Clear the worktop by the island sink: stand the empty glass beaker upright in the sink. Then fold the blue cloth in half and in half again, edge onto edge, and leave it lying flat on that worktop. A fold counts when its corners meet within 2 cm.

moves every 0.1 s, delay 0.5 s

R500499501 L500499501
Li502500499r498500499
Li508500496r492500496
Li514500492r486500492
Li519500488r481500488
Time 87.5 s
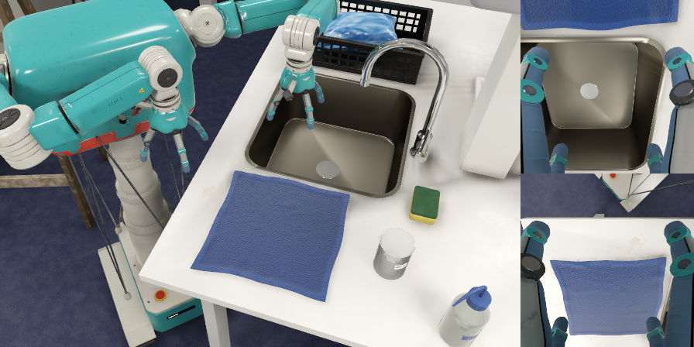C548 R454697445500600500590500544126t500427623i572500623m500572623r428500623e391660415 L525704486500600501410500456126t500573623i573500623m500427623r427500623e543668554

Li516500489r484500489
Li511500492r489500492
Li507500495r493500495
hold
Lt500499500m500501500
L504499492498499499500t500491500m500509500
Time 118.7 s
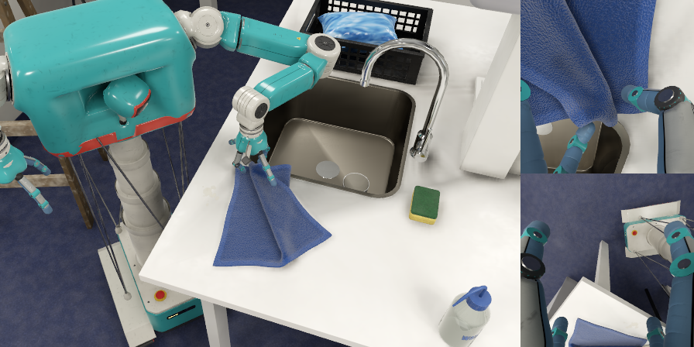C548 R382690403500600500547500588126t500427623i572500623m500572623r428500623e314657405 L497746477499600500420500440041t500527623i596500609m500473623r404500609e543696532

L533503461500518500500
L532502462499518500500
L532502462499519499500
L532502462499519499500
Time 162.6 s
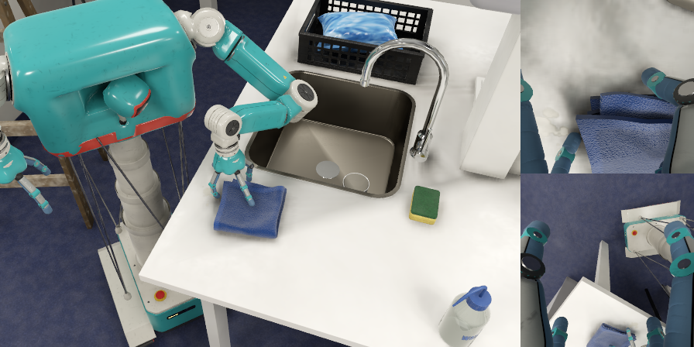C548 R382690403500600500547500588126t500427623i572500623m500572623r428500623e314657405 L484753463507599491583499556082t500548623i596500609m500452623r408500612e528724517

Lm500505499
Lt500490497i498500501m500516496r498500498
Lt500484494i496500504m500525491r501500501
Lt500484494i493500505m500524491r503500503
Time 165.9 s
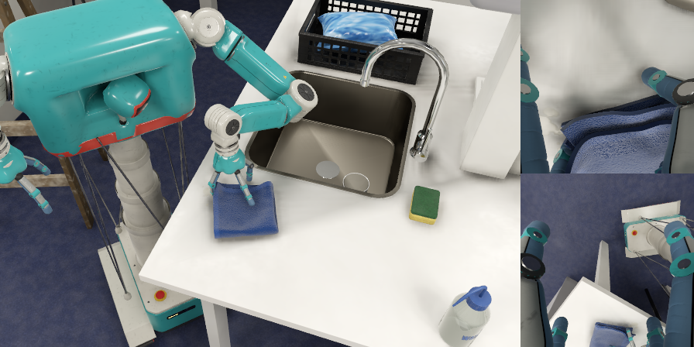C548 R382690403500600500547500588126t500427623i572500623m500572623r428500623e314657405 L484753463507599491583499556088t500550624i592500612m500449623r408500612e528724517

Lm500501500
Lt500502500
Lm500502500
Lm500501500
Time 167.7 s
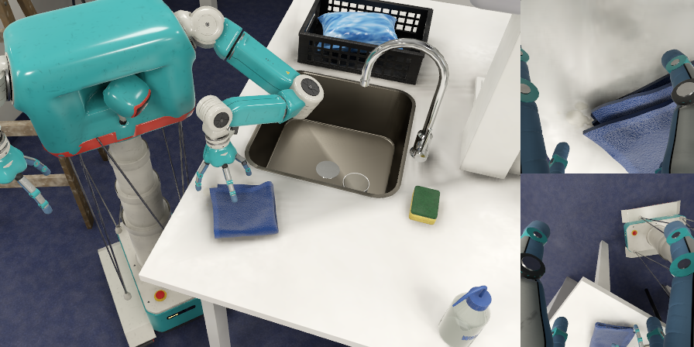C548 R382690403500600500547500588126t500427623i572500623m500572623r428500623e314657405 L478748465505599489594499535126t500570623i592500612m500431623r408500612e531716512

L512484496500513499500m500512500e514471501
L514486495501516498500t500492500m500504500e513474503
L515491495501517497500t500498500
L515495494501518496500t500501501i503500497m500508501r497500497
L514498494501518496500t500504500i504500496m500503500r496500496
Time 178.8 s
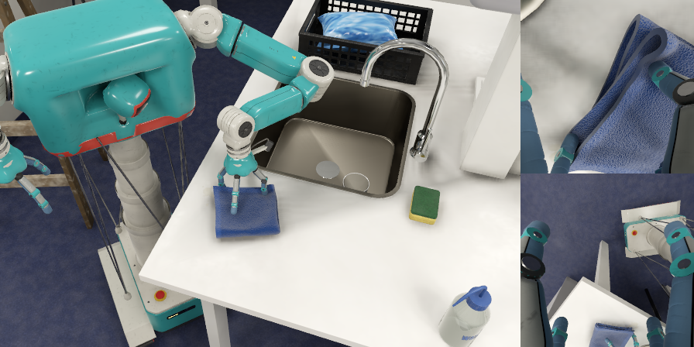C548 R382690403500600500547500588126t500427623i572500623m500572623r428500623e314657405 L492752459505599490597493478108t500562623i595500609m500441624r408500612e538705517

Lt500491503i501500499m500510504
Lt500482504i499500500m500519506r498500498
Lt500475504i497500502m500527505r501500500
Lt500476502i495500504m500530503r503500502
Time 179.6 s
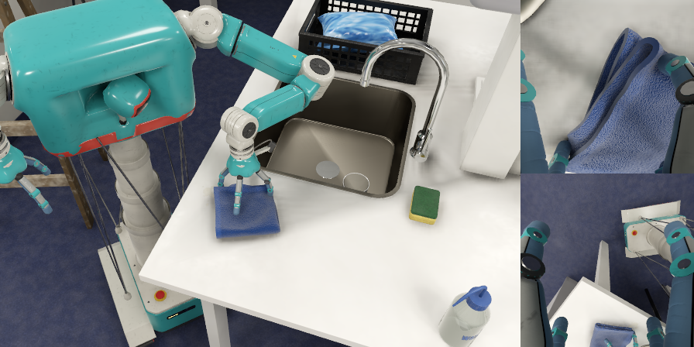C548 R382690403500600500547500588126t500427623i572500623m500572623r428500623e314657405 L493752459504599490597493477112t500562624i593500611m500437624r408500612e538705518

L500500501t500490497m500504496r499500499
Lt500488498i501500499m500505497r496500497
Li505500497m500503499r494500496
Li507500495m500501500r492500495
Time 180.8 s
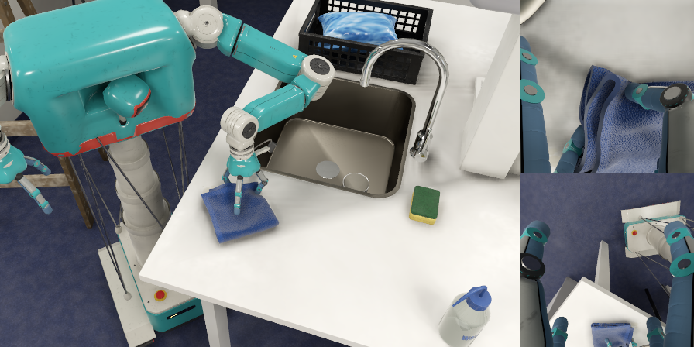C548 R382690403500600500547500588126t500427623i572500623m500572623r428500623e314657405 L493752459504599490597493478051t500531622i589500615m500466622r410500614e538705518

Lt500536502i503500497m500467501r495500496
Lt500537498i503500497m500468498r493500494
Lt500529494i502500498
Lt500520492r497500497
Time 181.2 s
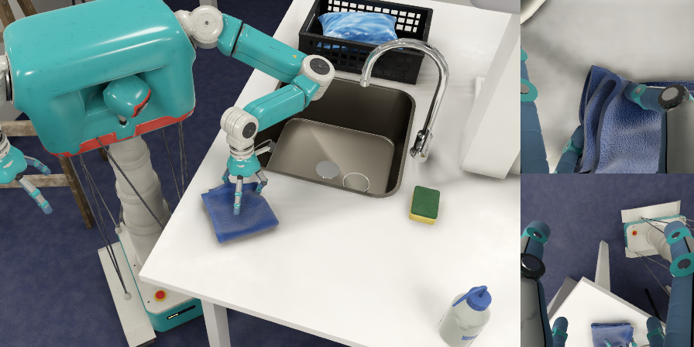C548 R382690403500600500547500588126t500427623i572500623m500572623r428500623e314657405 L493752459505599490597493478054t500531623i593500612m500464624r409500613e538705518

Lt500512494
Lt500505497i502500498
Lt500495502i502500498r498500498
Lt500492504i502500498
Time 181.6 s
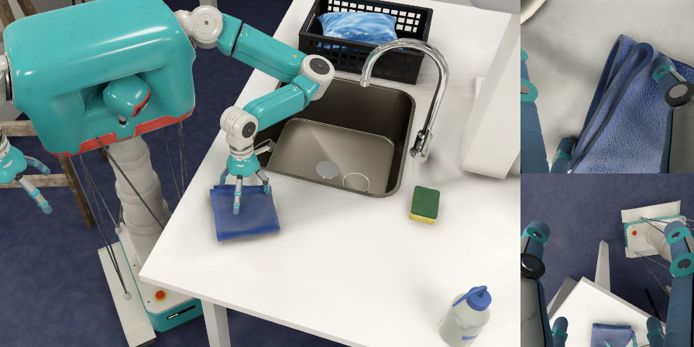C548 R382690403500600500547500588126t500427623i572500623m500572623r428500623e314657405 L493752459505599490597493477126t500571624i593500612m500431624r404500609e538705518

hold
Lt500496502
Lt500498501
hold
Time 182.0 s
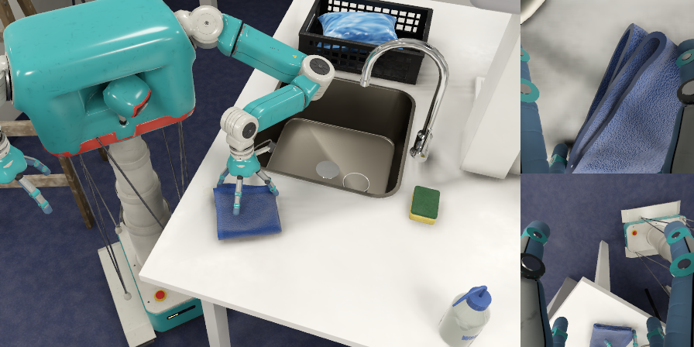C548 R382690403500600500547500588126t500427623i572500623m500572623r428500623e314657405 L493752459504599490597493477126t500580619i591500613m500427623r406500611e538705518

hold
L500493504
L499487508
L497484510500498500500
L494484511500495500500
L491488510500490500500
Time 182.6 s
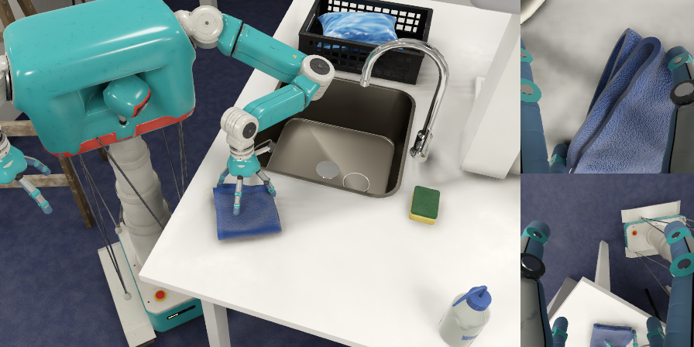C548 R382690403500600500547500588126t500427623i572500623m500572623r428500623e314657405 L493752459504599490597493478126t500574623i590500614m500427623r405500610e538705518

L487492509500487501500
L485494509500486501500
L485494509500485500500
L488495507500487500500e497502491
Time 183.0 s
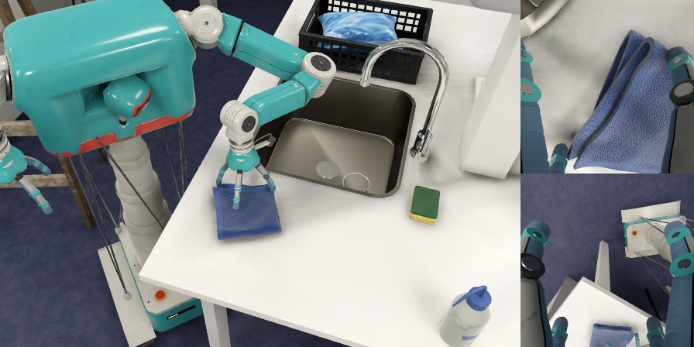C548 R382690403500600500547500588126t500427623i572500623m500572623r428500623e314657405 L493748462504599490597493479126t500573623i590500614m500427623r405500610e539703519

L491497505500491500500e499497493
L495498504500495501500
hold
L499499501
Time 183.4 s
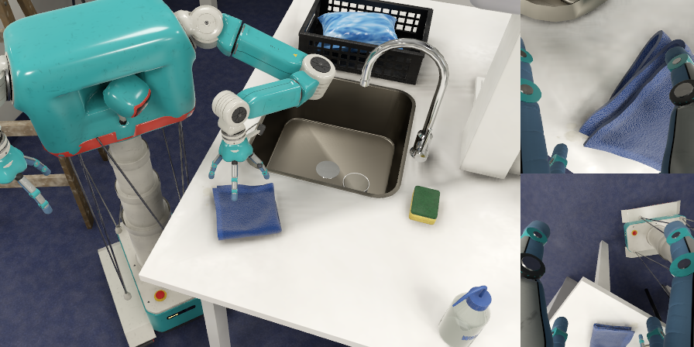C548 R382690403500600500547500588126t500427623i572500623m500572623r428500623e314657405 L487744466506599491600494499126t500573623i590500614m500427623r405500610e538704516

hold
R500499501 L500499500
R508504508500504500500 L510496501
R519510518499508501500 L522492503
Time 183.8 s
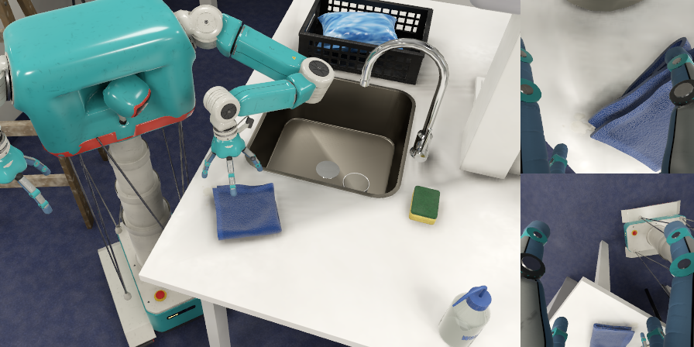C548 R382690403500600500547500588126t500427623i572500623m500572623r428500623e314657405 L484743468506599492599495511126t500573623i590500614m500427623r405500610e537704514

R529516526499512502500 L534489504501500499500
R534519530499514502500 L542489503
R535521531499515501500 L543491500501500497500
R536521532499516501500 L541495499501499496500
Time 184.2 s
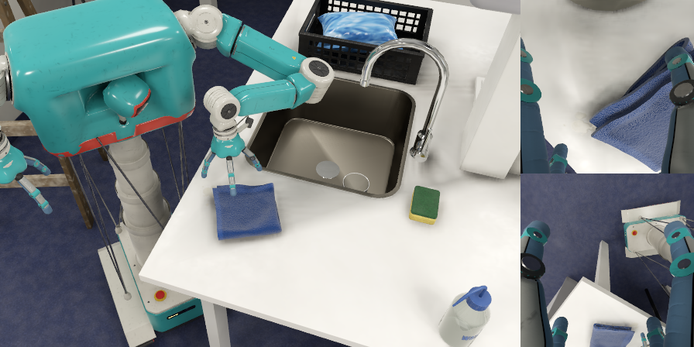C548 R382690403500600500547500588126t500427623i572500623m500572623r428500623e314657405 L484743468506599492599495511126t500573623i590500614m500427623r405500610e537704514

R536521533499516501500 L539498497502499495500
R536521533499516501500 L538499496502499494500
R536521532499516501500 L534498496502499495500
R536522532499516501500e552505506 L529498497502499496500
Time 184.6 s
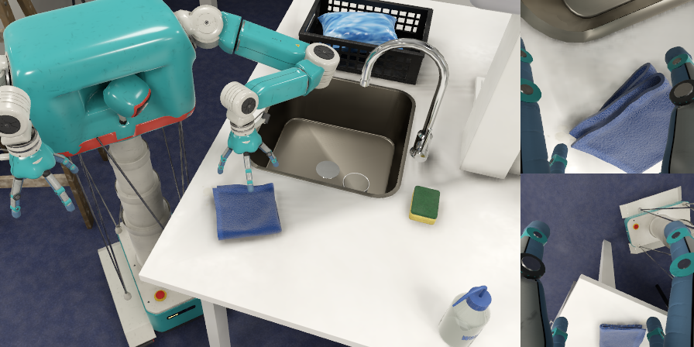C548 R396698414497600499562503578126t500427623i572500623m500572623r428500623e330659400 L499739469507599493599493511126t500573623i590500614m500427623r405500610e543695527

R536521532499515501500e549503509 L518499498501499497500
R536521532499515501500 L507499500
R536521532499516501500
R535521532499516501500
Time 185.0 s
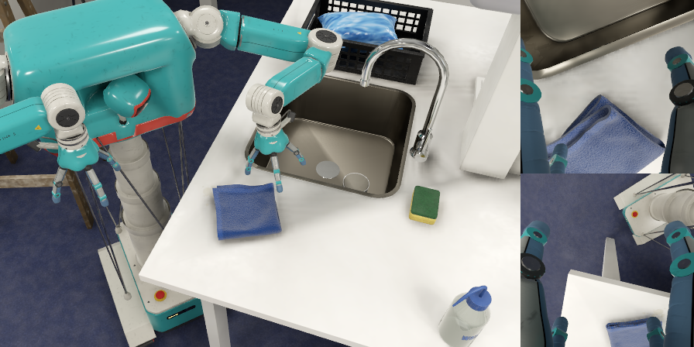C548 R411708428495600498579505561126t500427623i572500623m500572623r428500623e352661399 L517739468515599496598486512126t500573623i590500614m500427623r405500610e544691532

R536521532499515501500
R536522531499515501500
R533522526499512501500
R529521519500509500500
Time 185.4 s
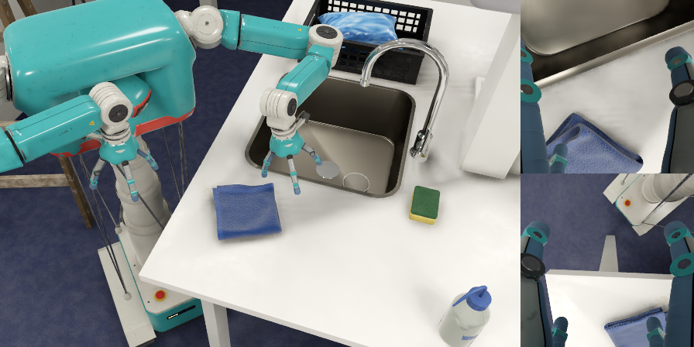C548 R425716440493600498589508544126t500427623i572500623m500572623r428500623e369662402 L523739467518598498598482512126t500573623i590500614m500427623r405500610e544690533

R526520512500505500500
R524521508500502500500
R521520506
R517517504
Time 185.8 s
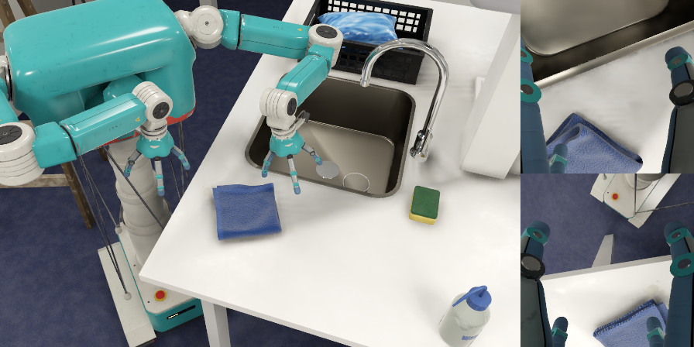C548 R443727455489599499597511520126t500427623i572500623m500572623r428500623e393669415 L523739467518598497598482512126t500573623i590500614m500427623r405500610e545690533

R510510502
hold
R500499500
hold
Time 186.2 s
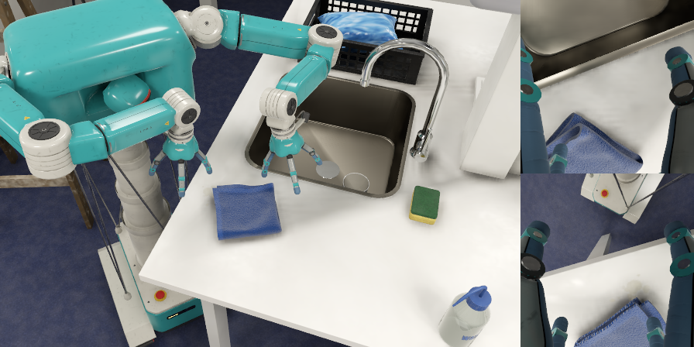C548 R453736460489599499598511513126t500427623i572500623m500572623r428500623e400673421 L523739467518598497598482512126t500573623i590500614m500427623r405500610e544690533

hold
R501504500 L500505501
R503510498 L500512502
R503514498 L500515502
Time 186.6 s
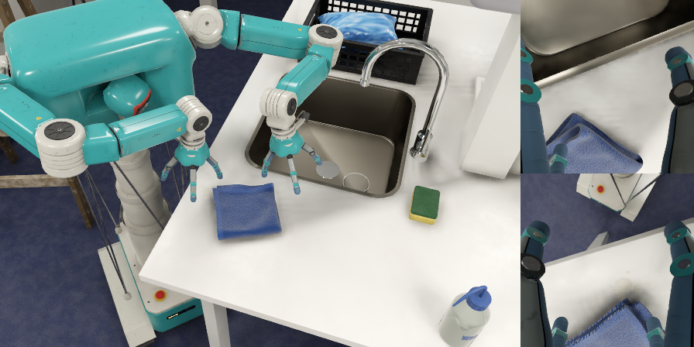C548 R458741460489599499598511513126t500427623i572500623m500572623r428500623e403677424 L523739467518598497598482512126t500573623i590500614m500427623r405500610e544690533

R503513498 L501514502
R502508499 L501509502
L500503501
hold
hold
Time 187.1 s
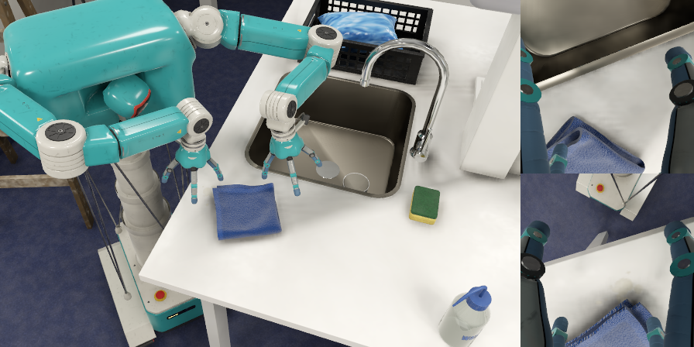C548 R459744460489599499598511513126t500427623i572500623m500572623r428500623e403679425 L523742467518598497598482512126t500573623i590500614m500427623r405500610e544692534

R499499500
R499500498 L499500500
R498501496 L499503499
R498504497 L500506499
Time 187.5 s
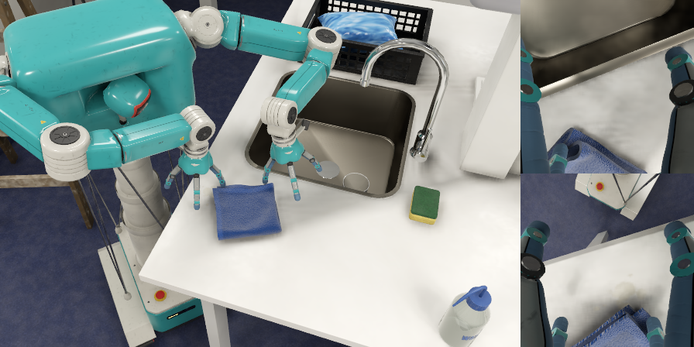C548 R460747459489599499598511513126t500427623i572500623m500572623r428500623e404681426 L524746468518598497598482512126t500573623i590500614m500427623r405500610e544693534

R499507499 L500507500
R500506500 L500505500
R499503500 L500502500
L500501501
L500501501
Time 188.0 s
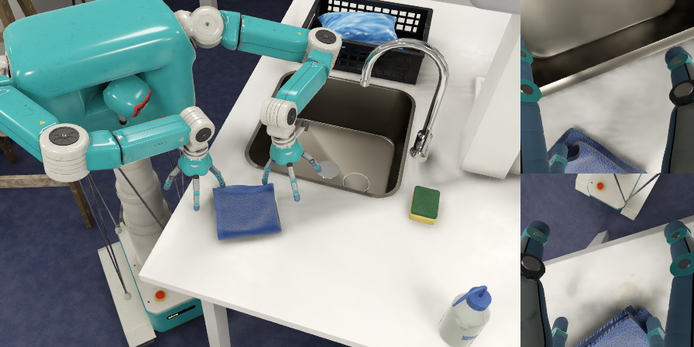C548 R459748458489599499598511513126t500427623i572500623m500572623r428500623e403681425 L524747467518598497598482512126t500573623i590500614m500427623r405500610e544694534

R500500501
Lm500501500
hold
Rm500498501 L500500500
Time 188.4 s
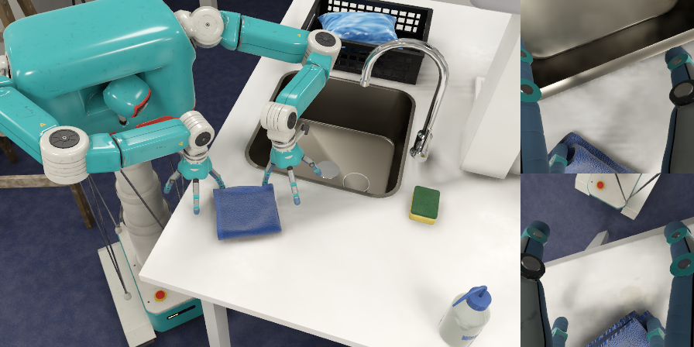C548 R459750458489599499599511513126t500427623i572500623m500573623r428500623e403683425 L524749467518598497598482512126t500573623i590500614m500427623r405500610e544695534

Lm500501501
L500500501
hold
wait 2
L502500501
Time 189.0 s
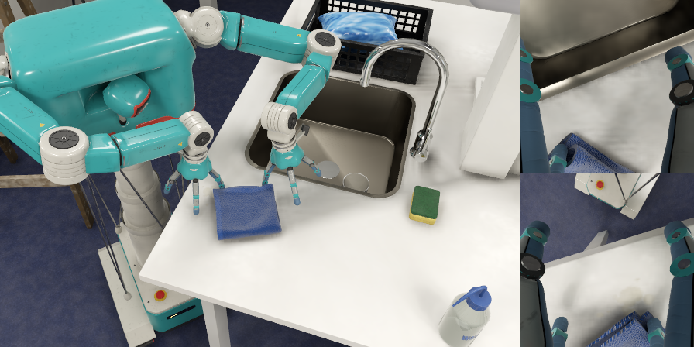C548 R459751458490599499599510513126t500427623i572500623m500573623r428500623e403683425 L524750467518598497598483512126t500573623i590500614m500427623r405500610e544695534

Rm500498501 L506500501
L508500501m500502501
L508499501m500504501
Rm500497501 L509499501m500505502
L509499501m500506502
hold
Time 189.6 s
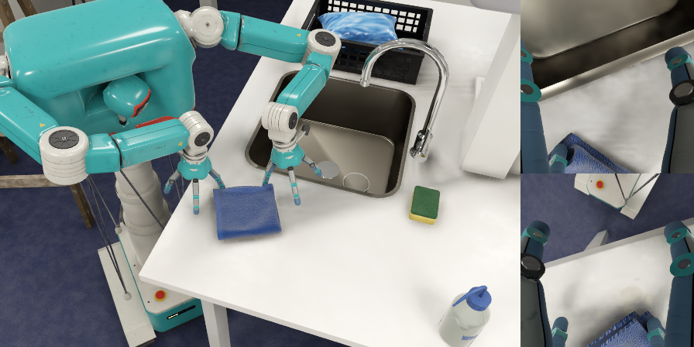C548 R459751458490599499599510513126t500427623i572500623m500573623r428500623e403683425 L525750467517598497598483512126t500573623i590500614m500425622r405500610e544695535

L502499501m500506502
hold
Rm500497501
hold
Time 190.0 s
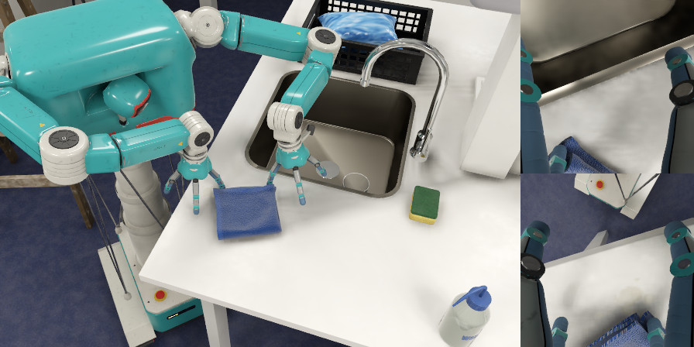C548 R459751458490599499599510513126t500427623i572500623m500573623r428500623e403683425 L528750467518598497598483512126t500573623i590500614m500425622r405500609e544694536

L502499501
L504499501
Rm500496502 L504498501
L502495501
L501489502m500503502
L500484504
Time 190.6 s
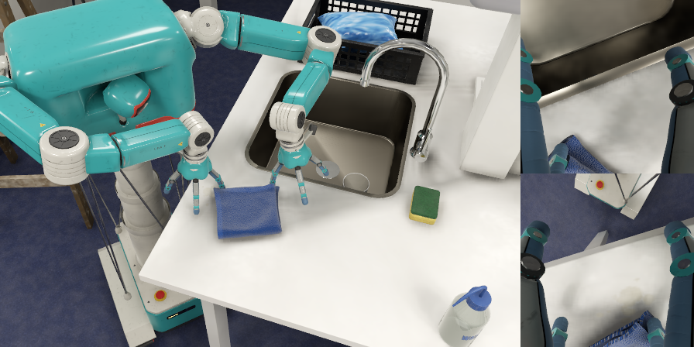C548 R459751458490599499599510513126t500427623i572500623m500573623r428500623e403683425 L529750467518598497598483512126t500573623i590500614m500428623r405500609e544694536

R499497500 L501481505m500498500
R499493500 L501479505m500497499
R500489502 L500483504
R500486503m500499500 L500490502
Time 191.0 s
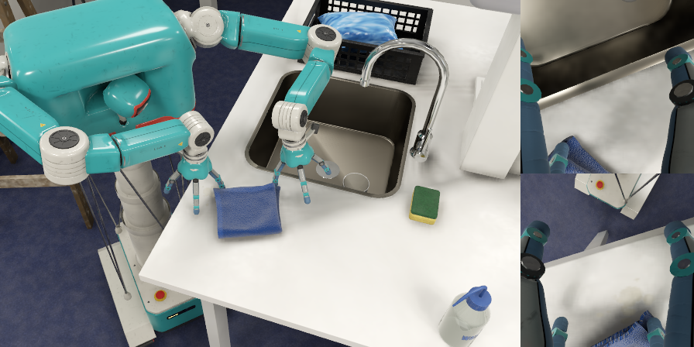C548 R459751458490599499599510513126t500427623i572500623m500573623r428500623e403683425 L530748468518598497598482512126t500573623i590500614m500430624r405500609e544692537

R499484504m500502499 L500495501m500499499
R499485503
R499490502
R500495501
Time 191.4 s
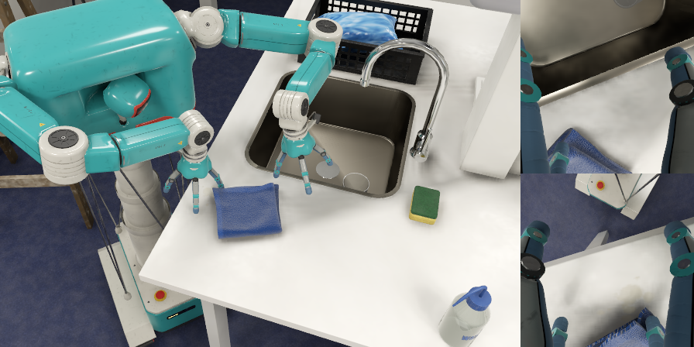C548 R459748458489599499599511513126t500427623i572500623m500570624r428500623e403681425 L531740469518598497598482512126t500573623i590500614m500428624r405500609e545688539

R500498501
hold
Lr499500499
hold
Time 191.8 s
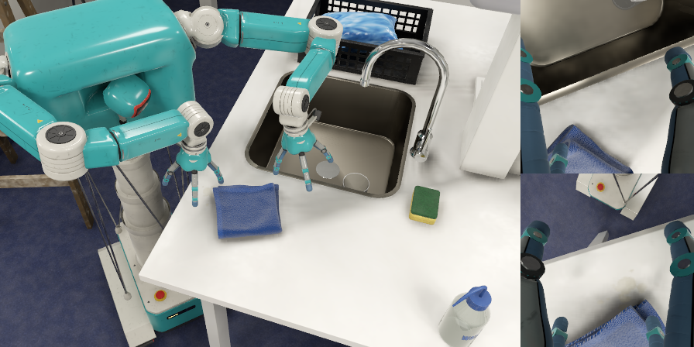C548 R459743459489599499598511513126t500427623i572500623m500571624r428500623e403679424 L531739470518598497598482512126t500573623i590500614m500428623r404500609e545688539

R500498497 L498499499
R501495487 L495500495
R503494476 L492500492
R504495467500498499500 L491500490
R505497464500496499500 L493500492
R506499463500495499500 L496500497
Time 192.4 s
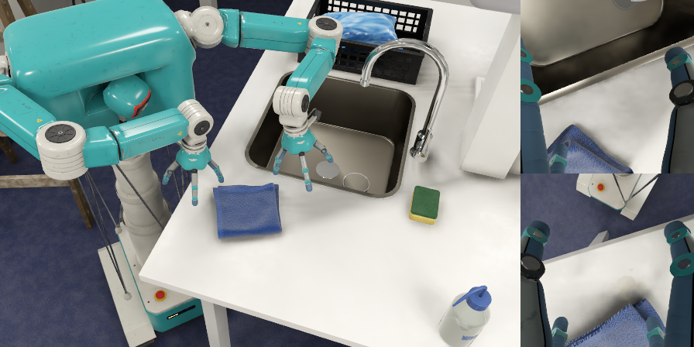C548 R459743459489599499598511513126t500427623i572500623m500572623r428500623e403678424 L531739470518598497598482512126t500573623i590500614m500427623r405500609e545688539

R506500464500495499500
R506500464500495499500e498497497
R506500465499495499500e498498498
R506499470499496499500
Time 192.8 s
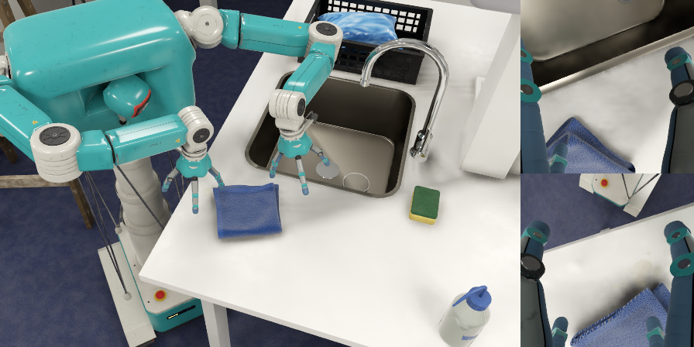C548 R460741449489599499598511515126t500427623i572500623m500572623r428500623e400678422 L528740466518598497598482512126t500573623i590500614m500427623r405500609e545690535

R504500478500497500500
R502499489 L500498500
hold
hold
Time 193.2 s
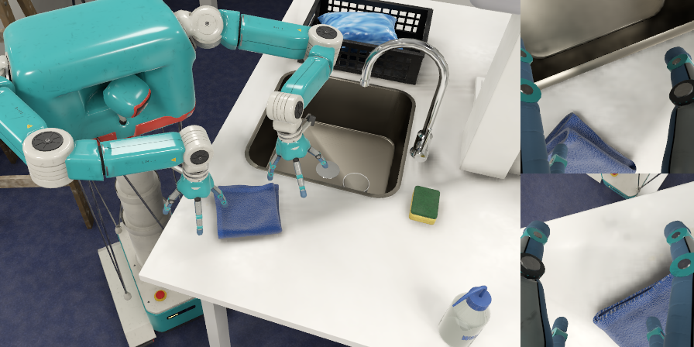C548 R463741431491600499597509523126t500427623i572500623m500572623r428500623e398678419 L527740465518598497598482512126t500573623i590500614m500427623r405500609e544691533

hold
hold
Ri501500500r499500500
Ri506500497r494500497
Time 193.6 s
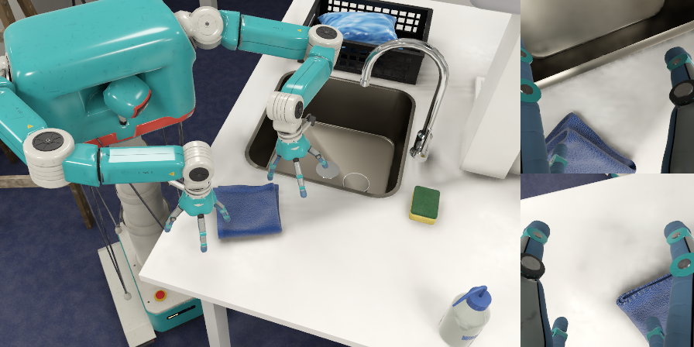C548 R465742423491600498596509526126t500427623i572500623m500572623r428500623e398679419 L527740465518598497598482512126t500573623i590500614m500427623r405500610e544691533

Ri512500494r488500494
Ri515500491r485500491
Ri515500491r485500491
Ri513500491r487500491
Ri509500493r491500493
Ri506500495r494500495
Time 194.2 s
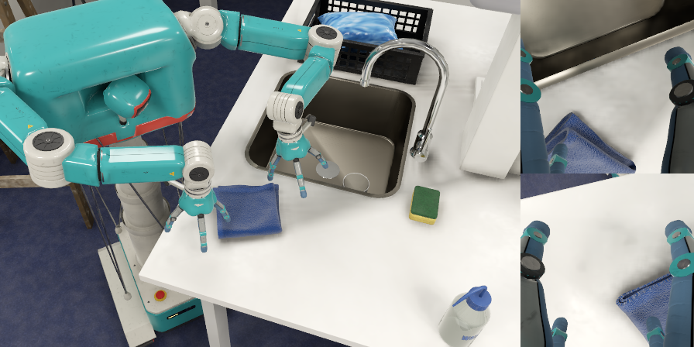C548 R465742423491600498596509526126t500427623i574500623m500572623r426500623e398679419 L527740465518598497598482512126t500573623i590500614m500427623r405500610e544691533

hold
R499498504500501498500t500507500m500494500
R500498512500504495500t500512500m500489500
R500497521499508491500t500512500m500489500
